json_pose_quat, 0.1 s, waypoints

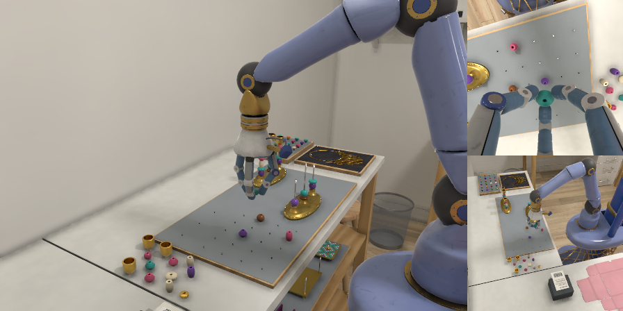R 473 22 970, 0 -1 -100, 70 71 -1, 21, tips 0 -18 147, 15 9 147, -17 10 147. Base. Camera 92 715 1330, 50 -80 -33, -85 -53 0
{"arm": {"position": [0.473, 0.022, 0.970], "rotation": [0.001, 0.380, 0.925, -0.005], "gripper": 0.021, "thumb": [0.000, -0.018, 0.147], "index": [0.015, 0.009, 0.147], "middle": [-0.017, 0.010, 0.147]}, "base": [0.000, 0.000, 0.000]}

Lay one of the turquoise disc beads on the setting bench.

{"arm": {"position": [0.484, 0.095, 0.949], "rotation": [0.001, 0.443, 0.897, 0.001], "gripper": 0.007, "thumb": [0.000, -0.012, 0.144], "index": [0.007, 0.003, 0.143], "middle": [-0.010, 0.005, 0.143]}}
